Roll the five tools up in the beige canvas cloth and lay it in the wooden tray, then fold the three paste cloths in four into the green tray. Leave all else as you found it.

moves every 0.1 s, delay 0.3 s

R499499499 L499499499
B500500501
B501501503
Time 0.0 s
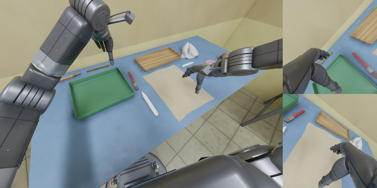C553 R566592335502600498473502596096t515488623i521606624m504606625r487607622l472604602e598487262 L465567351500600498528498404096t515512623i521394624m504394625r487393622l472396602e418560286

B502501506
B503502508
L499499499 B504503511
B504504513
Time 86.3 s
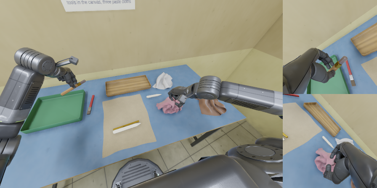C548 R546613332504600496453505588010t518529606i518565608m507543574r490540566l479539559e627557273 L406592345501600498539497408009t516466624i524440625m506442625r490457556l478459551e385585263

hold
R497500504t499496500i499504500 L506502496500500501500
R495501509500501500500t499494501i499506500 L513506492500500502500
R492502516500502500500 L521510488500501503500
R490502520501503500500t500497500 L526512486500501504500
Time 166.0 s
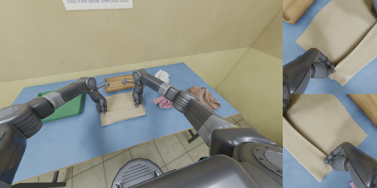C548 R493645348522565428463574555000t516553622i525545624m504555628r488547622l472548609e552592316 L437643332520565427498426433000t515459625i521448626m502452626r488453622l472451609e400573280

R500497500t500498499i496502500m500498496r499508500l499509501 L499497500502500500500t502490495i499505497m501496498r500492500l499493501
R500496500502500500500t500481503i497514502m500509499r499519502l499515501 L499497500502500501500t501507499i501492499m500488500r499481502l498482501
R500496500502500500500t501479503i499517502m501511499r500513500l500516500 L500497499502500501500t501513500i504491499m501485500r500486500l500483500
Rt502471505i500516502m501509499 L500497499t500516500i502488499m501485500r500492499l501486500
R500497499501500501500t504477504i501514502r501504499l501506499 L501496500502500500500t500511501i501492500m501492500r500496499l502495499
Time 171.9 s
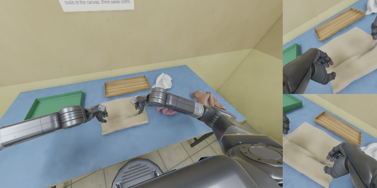C548 R494629330482597482465511593022t515528625i521565626m504566625r488565622l472568609e588601299 L447629313526596495521489403022t515472624i521435625m504435625r487434621l473432609e372569251

R496502492504499501500t500493500i500508500m500507500r500508500l500508500 L508502495504501501500t500509500i500491500m500491500r500491500l500491500
R494504486506498502500t500487500i500513500m500513500r500510500l501512500 L513504491507502502500t500514500i500486500m500486500r500486500l500488500
R492505484508498503500t500484500i500517500m500516500r500512500l501514500 L516505490508502502500t500517500i500483500m500483500r500484500l500483500
R491507482509497504500t500482500i500518500m500517500r500514500l501514500 L518507489509503502500t500518500i500482500m500482500r500482500l500485499
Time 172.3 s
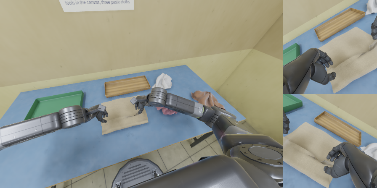C548 R494629329481597483465510593024t515527625i521566626m504566625r488567622l472569609e588602298 L448630313526596496520491402025t515473624i521433625m504433625r487432621l473430609e372570251

R490507482509497504500t500482500i500518500m500518500r500517500l500514498 L518508489509503502500t500519500i500482500m500482500r500483500l500486497
R491506484508497503500t500484500i500515500m500516500r500518500l500512497 L517507491508503501500t500515500i500486500m500486500r500487500l500490497
R493506486507498502500t500490499r500513499l500509496 L514505493507502501500t500509500r500492500l500492497
R495504490505498502500 L510503495505501501500
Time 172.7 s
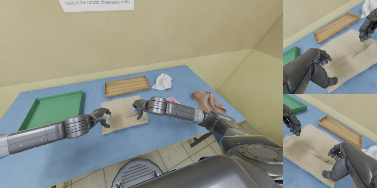C548 R490632324478597493461498592062t515508625i521586626m504585626r488582622l473587610e589606294 L454633310523597506517502402065t515493624i521412625m504412625r487412622l473411609e374576251

R496503493503499502500 L506502496504501501500
R498501496t500499500r500501500 L503501498
R499500498501500500500 L502500499
hold
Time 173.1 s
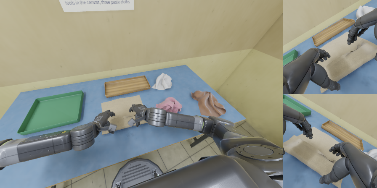C548 R488634319475597500459489591087t515496624i521598626m504598626r488598622l473595607e588609291 L459635308522597513515510402088t515505624i521401625m504402625r487402622l473402606e376581252

hold
hold
hold
hold
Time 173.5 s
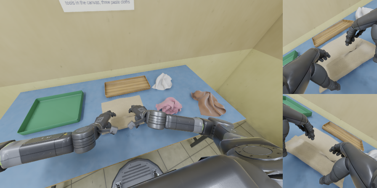C548 R487634318475597502459488590088t515495624i521598626m504599626r488599622l473595607e588610290 L459635308522596515514512402088t515505624i521401625m504401625r487401622l472402605e376582252

R500499501 L500500501
hold
hold
R500500500 L500499500
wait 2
R500502499 L500502499
R501505499 L500505499
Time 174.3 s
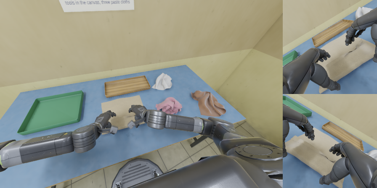C548 R487634319475597502459488590088t515495624i521598626m504599626r488599622l473595607e588610290 L459635308522596515514512402088t515505624i521401625m504401625r487401622l472402605e376582252

R501509499501500500500 L500509499501500500500
R502511499 L500511499e501505498
R501512498501500501500 L500512498502500500500e501505498
R500512499502500501500 L500512498
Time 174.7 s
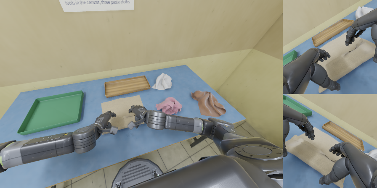C548 R487635319475597502459488590088t515495624i521598626m504599626r488599622l473595607e588610290 L459636308522596515514512402088t515505624i521401625m504401625r487401622l472402605e377582252

R500512499 L500512498501500501500
R500511499 L500511499
R500509501499500500500 L500509501500500500500
R499506503497500500500 L499506503498500499500
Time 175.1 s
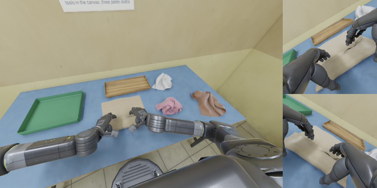C548 R487640318474596504459485590088t515495624i521598626m504599626r488599622l473595607e590611287 L459641307522596517514514402088t515505624i521401625m504401625r487401622l472402605e377584251

R498504505496500499500 L498504505496500498500
R498503506495500499500 L498502506495500498500
R498503506495500498500 L498502507495500499500
R499502506495500498500 L499502507495500499500
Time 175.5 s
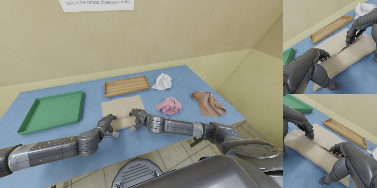C548 R487644319474597501459488590088t515495624i521598626m504599626r488599622l473595607e589612286 L459645308523596515514512402088t515505624i521401625m504401625r487401622l472402605e377586251

R499501505496500499500e497495508 L499501505495500499500
R499501504496500499500 L499501503496500499500
R499501503 L499500502498500499500
R499500502498500499500 L500501501498500499500
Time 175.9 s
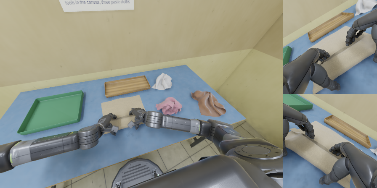C548 R486645321476597495459495591088t515495624i521598626m504599626r488599622l473595607e588611288 L459646310524597509514505401088t515505624i521401625m504401625r487401622l472402605e378584252

hold
hold
R500500499
hold
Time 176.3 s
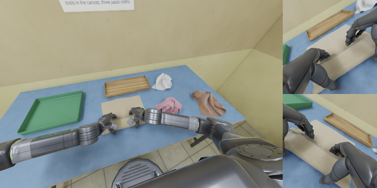C548 R486646322478597492459498591088t515495624i521598626m504599626r488599622l473595607e587610291 L458647311525597505514501401088t515505624i521401625m504401625r487401622l472402605e378583253

hold
L500499500
Rt500503500i500498500m500498500r500497500l499496502 Lt500498500i500503500m500503500r500502500l500502501
R500499501499500500500t500508500i500493500m500492500r500491500l499491502 L500498501499500500500t500492500i500509500m500508500r500508500l500507503
R499498503497500499500t500512500i500489500m500489500r500488500l499487502 L500498503497500499500t500489500i500512500m500512500r500511500l500510504
R499497504496500499500t500511500i500490500m500489500r500488500l500488500 L499497504496500499500t500489500i500512500m500512500r500511500l500511503
R499497504496500499500t500511500i500490500m500488500r500488500l500493499 L499498504496500499500t500490500i500512500m500512500r500512500l500511501
R500498504496500499500t500511500i500490500m500488500r500488500l500499499 L499497503496500499500t500489500i500512500m500512500r500512500l500511500
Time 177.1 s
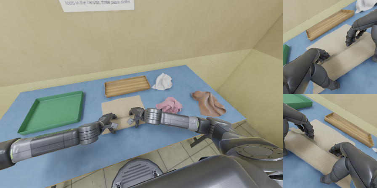C548 R486646322478597490459500591074t515502625i521591626m504592626r488591622l473586610e586610291 L458646311526597503514500401074t515498625i521410625m504409625r487408622l472408608e378583254

R499498504496500499500t500510500i500490500m500489500r500495500l500498500 L499498503495500499500t500490500i500505500m500505500r500510500l500504500
R499498504495500499500t500508500i500496500m500494500r500495500 L498497504496500499500t500492500i500505500m500505500l500504500
R499498504496500499500t500503500i500494500 L499498504496499499500t500498500i499503500m500501500r500505500l500505500
R500499502497500499500t500503499i500497499m500497499r500493500l500495500 L499498502t500492499i499508499m500504499r500505500l500507500
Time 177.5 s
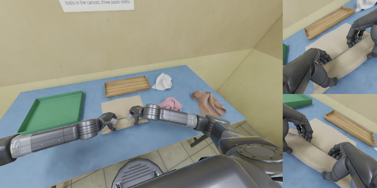C548 R486646324479597484459506591050t515513625i521580626m504578626r488577622l473579609e585609294 L458646312527596498514494401050t515488625i521422625m504422625r487422622l472421609e378580255

R500499500t501510499i500492499m500495499r500493500l500494500 L500499501499500499500t501485497i499512498m500507499r500506500l500507500
Rt501518497i500490498m500493498 Lt501483497r500505500e499496501
Rt501518497i500490499m500494499r500497500l500497500 L500499499t501484497i500511498m500506499r500504500l500504500
Rt500515497m500494499l500497500 Lt500488498i500510499r500504500l500503500
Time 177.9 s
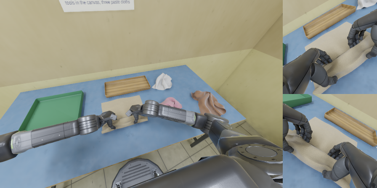C548 R485645324480596480459511591043t515516624i521575625m504574625r488572622l473573609e584608295 L458645313528596494515490402041t515482624i521426625m504426625r487429622l472427610e378579256

Rt500510498i499493499m500495499l500497500 Lt500492499m501504500r500502499l500503500
Rt499508499i499495499m500496500 Lt499495499i500504500r500502499
Rt499506500l500498500 Lt499496500l500502500
Rt499505500i500496500 Lt499496500m500502500r500501500l500502500
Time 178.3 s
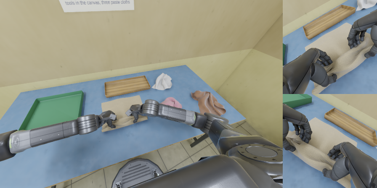C548 R485644325480596480459510591038t516520624i521573625m504572625r488570622l472569609e584608296 L458644314529596495514490402034t516480624i521431625m504430625r487432622l472431610e378578257

Rt499504500i500497500m500497500 Lt499496500i500502500
Lt499496499i500501500l500502500
Rl500499500
Rt499505499 Lt499496499
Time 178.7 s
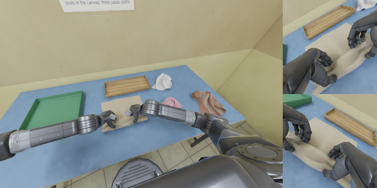C548 R485645325480596480459510591039t516517625i521573626m504571626r488569622l472568609e584608295 L458644314529596495514490402035t516482625i521432625m504431625r487433621l472434610e378578257

Rt499505499
Rt499504499 Lt499497500
hold
Ri500498500
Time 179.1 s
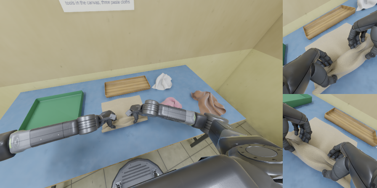C548 R485645325480596480459510591040t516516625i521572626m504570626r488569622l472567609e584608295 L458644314529596495514490402036t516483624i521432625m504431625r487433622l472435610e378578257

hold
hold
hold
Rt499504500
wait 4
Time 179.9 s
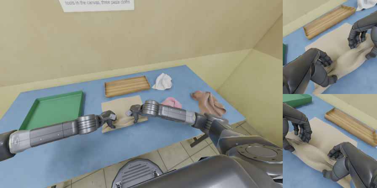C548 R485645325480596480459510591040t516516624i521572626m504570626r488569622l472567609e584608295 L458644314529596495514490402036t516483625i521432625m504431625r487433622l472435610e378578257

hold
hold
hold
hold
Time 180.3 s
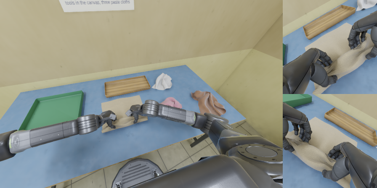C548 R485645325480596480459510591040t516516625i521572626m504570626r488569622l472567609e584608295 L458644314529596495514490402037t515483625i521432625m504431625r487433622l472435610e378578257

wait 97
R501499497502500500500i500499500m501500500l500501500 L501501496501500501500t500497500i500500501m499500500r500499500l500499500
R502499494503500501500t499499500i500505500m500506500r500507501l500505501 L502501492502500502500t500502500i500493501m500493501r500492501l500491501
R503499490504500501500t499491500i500513500m500515500r500516500l499519501 L502501490503500502500t499509500i500484501m500488501r500483501l500481501
R503498490503500501500t500487500i500517500m500519500r500516500l499522499 L503500490503500501500t499513500i500480500m500480500r500478500l498476499
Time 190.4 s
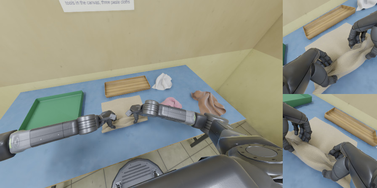C548 R485645325480596480459510591040t516516625i521572626m504570626r488569622l472567609e584608295 L458644314529596494514490402037t515483625i521432625m504431625r487433622l472435610e378578257

R502498493r500513500l501516498 L502499493l501484498
Rm500508499r500509499 L501499496501500500500i500492499
Ll502496499
Rl501501500 L500499500
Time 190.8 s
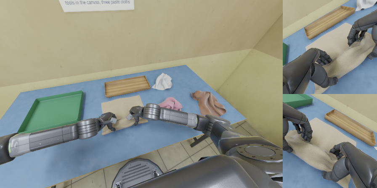C548 R486645321479597485459506591064t515507625i521586626m504586626r488584622l471586610e586609293 L458645310527596498515494401062t515492625i521414626m504416626r487414622l471413610e377580255

Rr500501500
R500500499503500501500l500502500 L501500499502500501500
R500502499507500502500 L501502499506500502500
R501503497510500503500 L501504498510500503500
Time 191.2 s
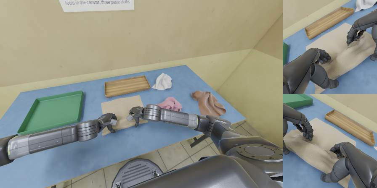C548 R486645321479597485459506591072t515503625i521590626m504590625r488591621l473590609e586609293 L458645310527596499515495401071t515496625i521410625m504410626r487409622l473409608e377580254

R501503497511500503500l499502499 L501504497511500503500
R501503497509500503500 L501503497509500502500
L500502499505500501500
hold
